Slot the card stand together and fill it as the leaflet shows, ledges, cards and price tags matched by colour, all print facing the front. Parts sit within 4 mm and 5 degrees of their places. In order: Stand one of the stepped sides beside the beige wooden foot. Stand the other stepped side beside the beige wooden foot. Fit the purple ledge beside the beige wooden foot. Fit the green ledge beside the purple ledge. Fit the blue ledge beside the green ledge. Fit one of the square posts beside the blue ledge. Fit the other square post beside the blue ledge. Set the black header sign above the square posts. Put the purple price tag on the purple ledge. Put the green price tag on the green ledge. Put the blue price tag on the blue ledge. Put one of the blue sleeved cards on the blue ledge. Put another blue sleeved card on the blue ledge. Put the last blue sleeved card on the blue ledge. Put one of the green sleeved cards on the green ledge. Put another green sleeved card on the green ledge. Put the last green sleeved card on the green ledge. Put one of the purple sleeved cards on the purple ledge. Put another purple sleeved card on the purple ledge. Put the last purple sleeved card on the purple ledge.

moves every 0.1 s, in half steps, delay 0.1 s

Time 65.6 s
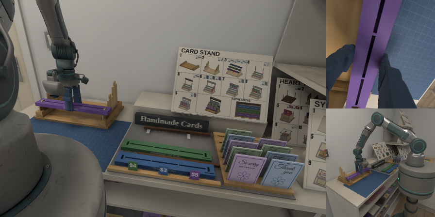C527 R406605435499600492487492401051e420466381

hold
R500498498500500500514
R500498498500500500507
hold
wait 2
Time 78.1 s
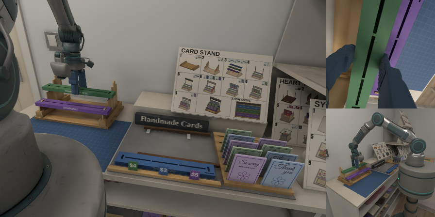C527 R408591449499600492486492401051e423466382

R502506498
R502508498
R501508496
R499504496
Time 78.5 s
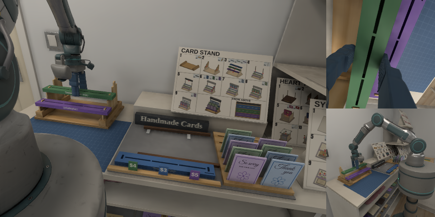C527 R409593449499600492486492401051e423467383

hold
R500500498
hold
hold
R500496498
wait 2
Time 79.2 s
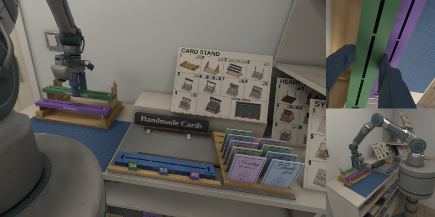C527 R408594449499600492486492401051e423467383

hold
R502498498500500500515
R502498498500500500507
hold
R500498498
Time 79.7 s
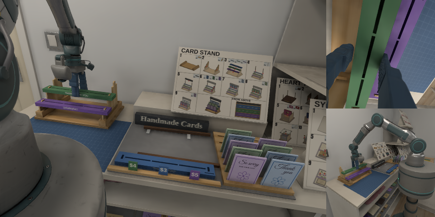C527 R409594449499600492486492401064e423467383

hold
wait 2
R499498496
R499500494
R499486494
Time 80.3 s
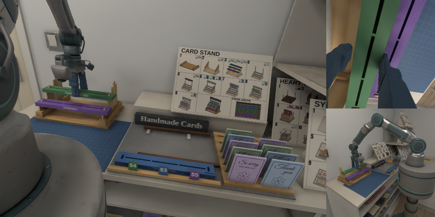C527 R408594449499600492486492401058e423467383

R499468496500500500496
R509456491
R525454478
R549466461
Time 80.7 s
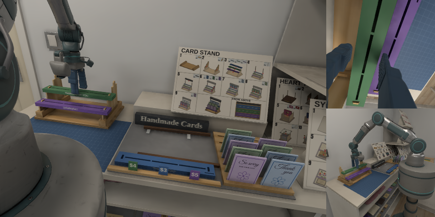C527 R409589448499600492486492401054e424463381

R571482443502500500500
R582496436
R583504434
R582510434500498500500
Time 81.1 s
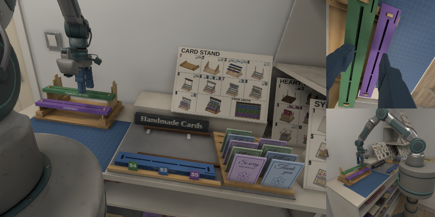C527 R423584438499600493486493401054e431453374

R580514434502498500500
R580516433
R580520433
R580520435502500498500
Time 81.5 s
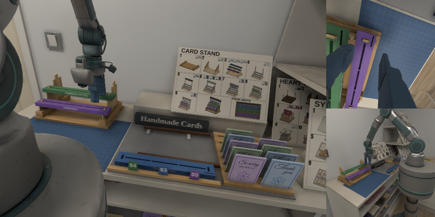C527 R441588424498600495487494401054e441447369

R580518435
R580518433502500498500
R582520433
R582522433502500498500
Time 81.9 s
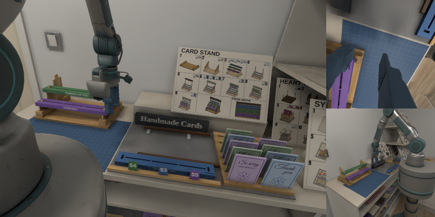C527 R456592411499600496487496401054e452445366

R580522435
R580520435502500498500
R582520435
R584518434502500498500
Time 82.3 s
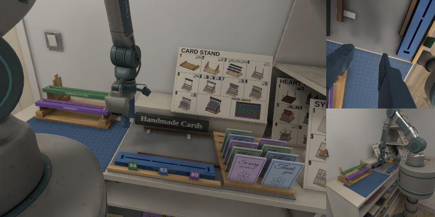C527 R477598396499600498487498401054e464445362

R586518434
R584518434
R580518435502500498500
R575520442
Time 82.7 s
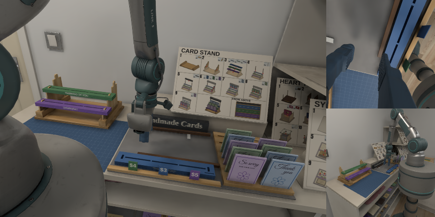C527 R495602381499600499487499401054e480448357

R568524447
R553530459
R535532471
R516526484
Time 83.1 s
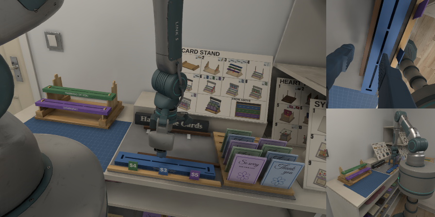C527 R510608370499600500487500401054e493452352

R505516493
R500508498
hold
hold
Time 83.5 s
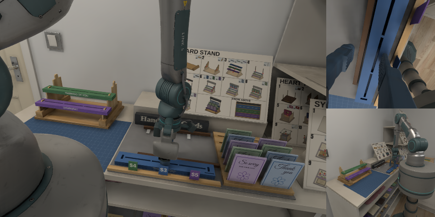C527 R512613368500600500487500401054e496456353

hold
hold
hold
R496498499
hold
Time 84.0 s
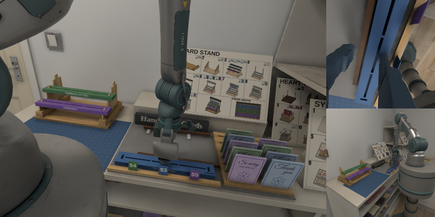C527 R512613369500600500487500401054e496456353

hold
hold
R502502498
R502508498
R502510498
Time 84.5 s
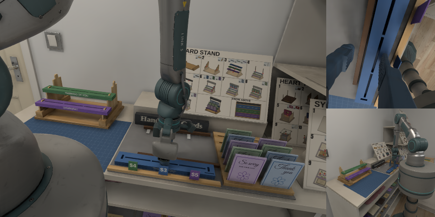C527 R512613369500600500487500401054e496456353

R500510500
R499504508
R500504518
R501504524
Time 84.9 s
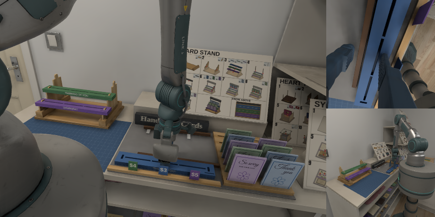C527 R513615369500600500487500401054e497458354

R502504528
R502504530
R502504530
R502504528
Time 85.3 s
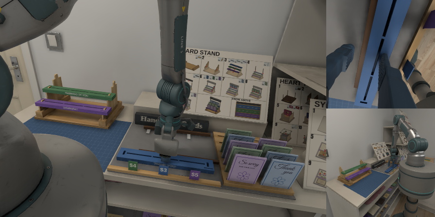C527 R513615375500600499487499401054e496459357

R503504522
R501504504
R496502486
R494502472
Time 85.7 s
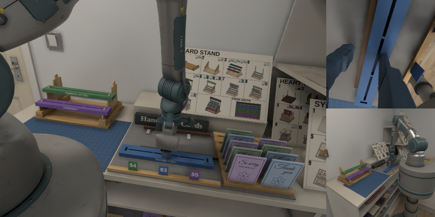C527 R514615380500600499487499401054e495460359

R494502467
R494502469
R494500471
R493494475498500500500
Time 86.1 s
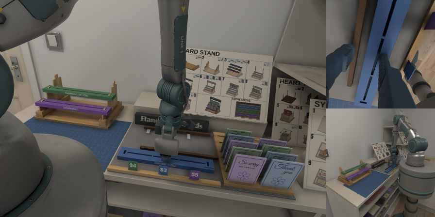C527 R513615374500600500487500401054e496459356

R493486481494500501500
R493486479490500501500
R493492477488500502500
R494496483
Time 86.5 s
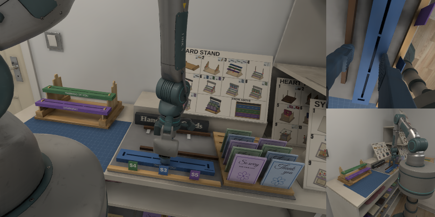C527 R512613370499600496487496401054e496457355

R497498492
R498498496498500500500
hold
hold
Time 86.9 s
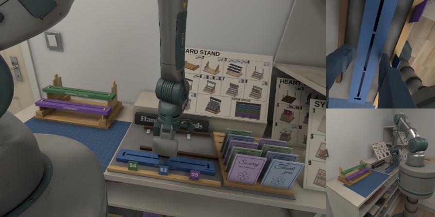C527 R512613368499600492487492401054e495457355

R499504496
R501510496
R502516498
R500518500
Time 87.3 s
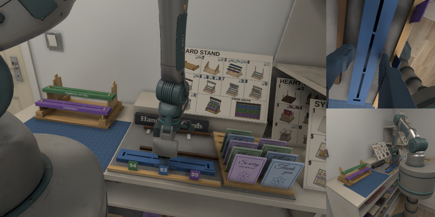C527 R512614368499600492487492401054e496458356

R498518498
R497514496
hold
hold
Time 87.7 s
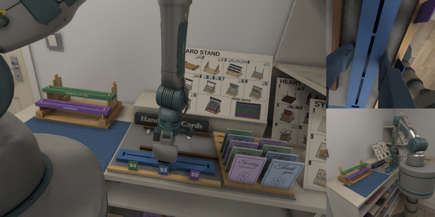C527 R512619368499600492487492401054e498462358

hold
R498498498500500500486
hold
hold
R500498498
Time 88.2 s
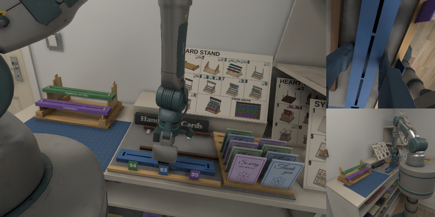C527 R512619368499600492487492401052e498462358

hold
hold
hold
hold
R498478496
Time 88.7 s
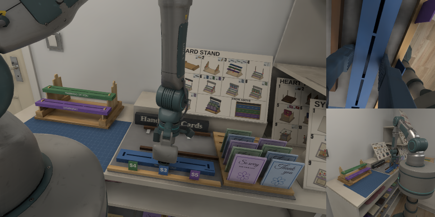C527 R512619368499600492487492401051e498462358

R496458497
R483448510
R467448526
R452452547
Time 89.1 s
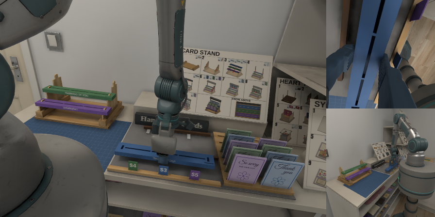C527 R510611370499600492487492401051e494456355

R437456559
R430462566
R426468568
R426470566
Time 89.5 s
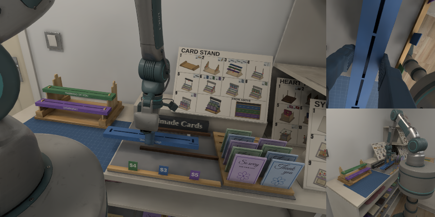C527 R496602383499600491487491401051e480449359

R426472564
R428470566
R426468570
R424468570
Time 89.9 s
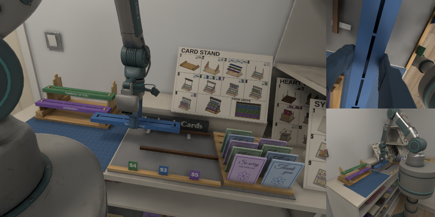C527 R480596398499600491487491401051e467447363

R424470568
R426470568
R426468568
R426468568
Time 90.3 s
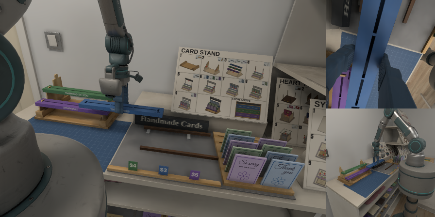C527 R464590413499600491487491401051e455446366

R428468570
R426468570
R424466570
R422466569
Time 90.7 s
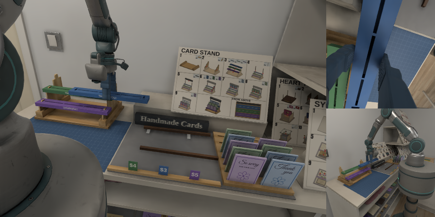C527 R448583429499600491487491401051e446448370

R422468567
R424468568
R426466568
R426466568
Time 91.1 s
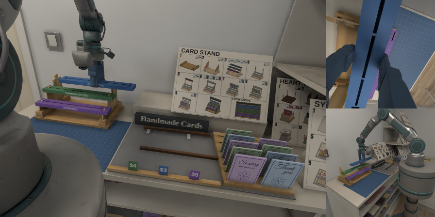C527 R431577445499600491487491401051e437453374

R426470564502502500500
R433478559
R442486550
R457500538
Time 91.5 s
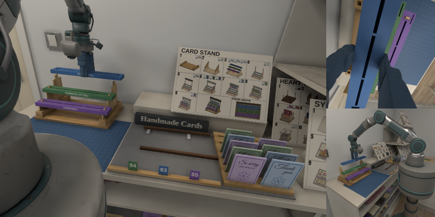C527 R416571459500600491486491401051e429461380

R469512526
R484516512
R494514503
hold
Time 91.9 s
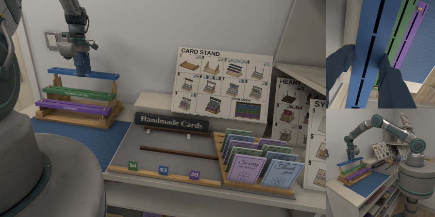C527 R410574464499600492486492401051e425469384

R501500496
hold
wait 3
R501496496
hold
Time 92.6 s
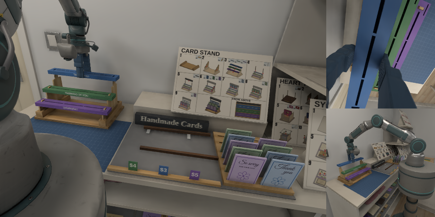C527 R410575464499600492486492401051e425469384

R502496498
hold
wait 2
R499498496
R500500498
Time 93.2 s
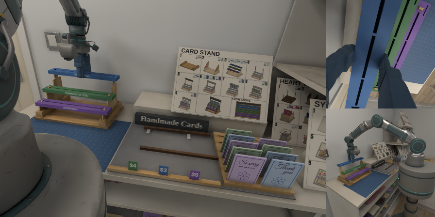C527 R411575464499600492486492401051e425469384

R500502498
R500504498
R500504498
R498504498
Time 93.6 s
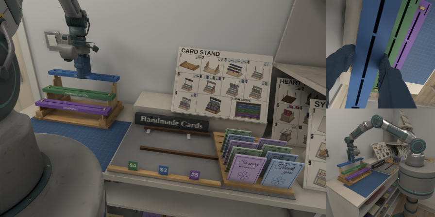C527 R410577464499600492486492401051e425469385

R500504498
R500504498
R502504498
R500504498
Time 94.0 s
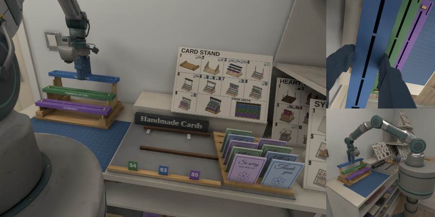C527 R410578464499600492486492401051e425470385

R499506496
R499506496
R499508496
R500508498
